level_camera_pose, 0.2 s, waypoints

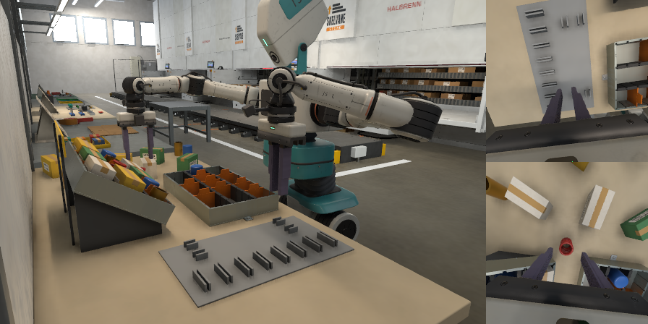R -382 300 1220, 1 100 0, 85 -1 52, 72. L 90 272 794, 0 100 0, -52 0 85, 24. Base. Camera 1259, 0 25 97, 100 -1 0
R405575555501600500585499552072 L523568449500600500448500585024 B500500500

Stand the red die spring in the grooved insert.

R404577555500600500585500552072
